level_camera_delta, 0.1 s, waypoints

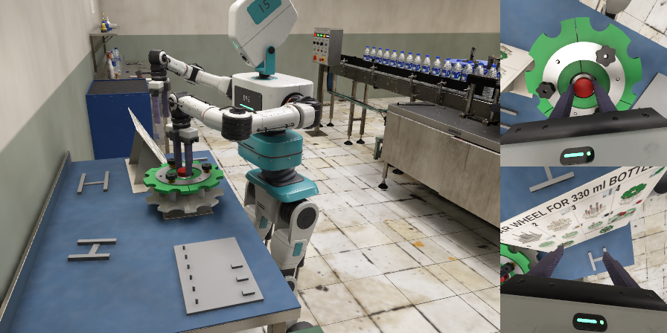R -387 441 1684, 0 100 0, 15 0 99, 98. L -240 547 1332, 0 100 0, 74 0 -67, 46. Base. Camera 699, 0 37 93, 100 -1 0

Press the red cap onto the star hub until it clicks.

R500501499500500500500 L500500500500500500512 B500500500
